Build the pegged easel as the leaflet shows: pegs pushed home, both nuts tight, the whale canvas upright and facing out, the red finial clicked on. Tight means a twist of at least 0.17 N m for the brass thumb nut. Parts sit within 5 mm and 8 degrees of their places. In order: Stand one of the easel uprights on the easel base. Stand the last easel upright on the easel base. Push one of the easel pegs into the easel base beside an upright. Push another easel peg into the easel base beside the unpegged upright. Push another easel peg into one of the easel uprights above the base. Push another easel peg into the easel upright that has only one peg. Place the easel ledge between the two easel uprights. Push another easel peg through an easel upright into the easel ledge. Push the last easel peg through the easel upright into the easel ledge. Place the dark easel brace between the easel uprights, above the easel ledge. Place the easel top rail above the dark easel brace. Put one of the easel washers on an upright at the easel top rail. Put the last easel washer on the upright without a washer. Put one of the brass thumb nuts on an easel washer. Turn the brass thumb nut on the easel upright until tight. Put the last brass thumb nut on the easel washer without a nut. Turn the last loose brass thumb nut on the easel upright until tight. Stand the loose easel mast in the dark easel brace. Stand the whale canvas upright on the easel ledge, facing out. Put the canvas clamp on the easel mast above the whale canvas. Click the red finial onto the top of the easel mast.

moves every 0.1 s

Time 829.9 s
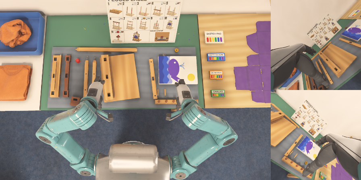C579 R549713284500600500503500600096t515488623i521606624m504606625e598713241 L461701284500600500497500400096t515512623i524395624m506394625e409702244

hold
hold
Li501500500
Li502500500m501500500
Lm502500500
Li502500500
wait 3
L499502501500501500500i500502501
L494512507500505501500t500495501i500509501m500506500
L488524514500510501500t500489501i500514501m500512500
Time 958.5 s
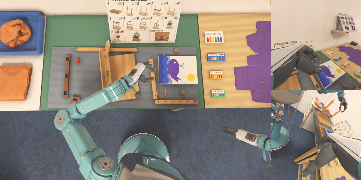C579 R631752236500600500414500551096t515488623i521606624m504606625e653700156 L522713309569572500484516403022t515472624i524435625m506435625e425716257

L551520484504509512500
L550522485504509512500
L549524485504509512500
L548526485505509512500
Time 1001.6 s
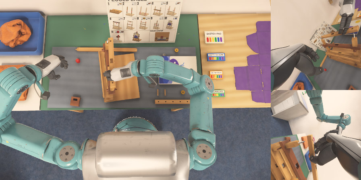C579 R474699308456583534413469463019t514529624i525566626m506560624e573705293 L422684305500600500458500409032t516476624i524429625m507430626e368681247

R500502499503498504500
R500504499504498506500
R500504499504498507500
R500504498505498507500
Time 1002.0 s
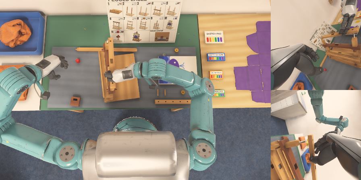C579 R474700308449577538416464460019t514529624i525567626m506560624e575709291 L422684305500600500458500409032t516476624i524429625m507430626e368681247

R500504498505498507500t497514496m500501500
R500504498505498506500
R500504499505498506500t498513496m500496498
R499504499505498507500
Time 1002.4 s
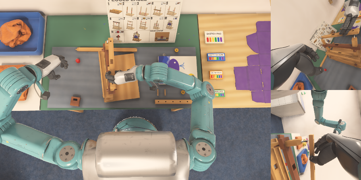C579 R474701307442570542419460457020t515529624i525567626m506560624e578715288 L422684305500600500458500409032t516476624i524429625m507430626e368681247

R499504499504498507500
R500503499504498505500
hold
R499502499501498501500
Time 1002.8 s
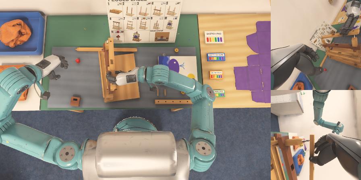C579 R474702307438564545422457454020t516529624i525567626m506560624e580719285 L422684305500600500458500409032t516476624i524429625m507430626e368681247

hold
hold
R499498500
R499495500
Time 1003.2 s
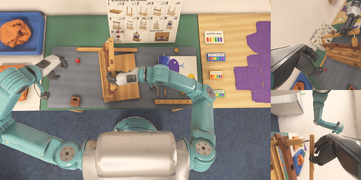C579 R474702307438564545422457454020t516528624i524567626m506560624e580719285 L422684305500600500458500409032t516476624i524429625m507430626e368681247

R500492500
R501492500
R500495499
Rt495514497i498487496m500498499
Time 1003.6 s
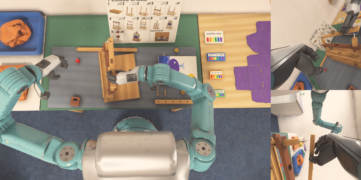C579 R474699307438565544422457454019t516528624i524567626m506557623e580717286 L422684305500600500458500409032t516476624i524429625m507430626e368681247

R499499499
hold
hold
L513501503502505498500
